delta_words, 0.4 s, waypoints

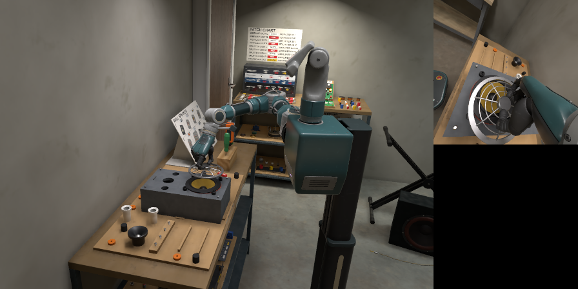R -32 648 1346, 4 100 7, -55 8 -83, 17, tips 17 24 107, 17 68 108, 6 45 63, -10 42 56, -22 42 51. Base. Camera 836, 1 37 93, 100 -2 0

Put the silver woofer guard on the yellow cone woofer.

R left 12 down 25 near 31 tipaway 1 close 15t500510496i501490496m500500500r500500500l501499500 B500500500
